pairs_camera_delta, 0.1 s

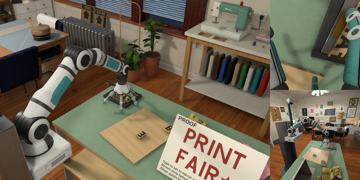R -82 77 1680, -1 82 57, 96 -15 23, 158, tips 0 -119 127, 92 -30 143, 69 95 129, -57 78 143, -110 -36 130. Base. Camera 1044, 1 -83 -56

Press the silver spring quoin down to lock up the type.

position x=+14 y=+11 z=-8 rotation rx=-0.7 ry=-0.2 rz=+0.2 thumb thumb_x=+0 thumb_y=+0 thumb_z=+0 index index_x=+0 index_y=+0 index_z=+0 middle middle_x=+0 middle_y=+0 middle_z=+0 ring ring_x=+0 ring_y=+0 ring_z=+0 little little_x=-1 little_y=+0 little_z=-1 | base forward=+0 left=+0 turn_left=+0.0
